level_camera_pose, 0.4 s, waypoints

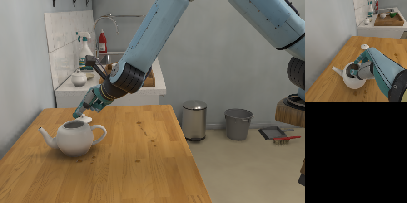R -239 317 846, -69 72 -9, -13 -1 99, 10, tips 17 30 125, 15 65 126, 6 44 67, -10 42 60, -21 40 54. Camera 455, 0 32 95, 100 1 0
R440579461431572491487499599010t500500500i500500500m500500500r500500500l500500500

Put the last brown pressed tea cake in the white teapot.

R437586462431572491487499599000t501505499i501495499
